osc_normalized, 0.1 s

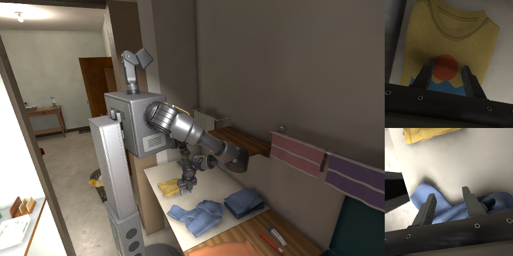R 240 -123 116, 7 30 -95, 97 -23 0, 50. L 606 298 51, 38 -8 -92, -19 -98 1, 50. Base. Camera -330 -919 874, 60 73 -33, 76 -64 -5

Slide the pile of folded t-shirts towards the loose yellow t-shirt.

[0.000, 0.000, 0.000, 0.000, 0.000, 0.000, 0.10, -0.056, -0.005, 0.006, 0.009, -0.002, -0.003, 0.09, 0.000, 0.000, 0.000]
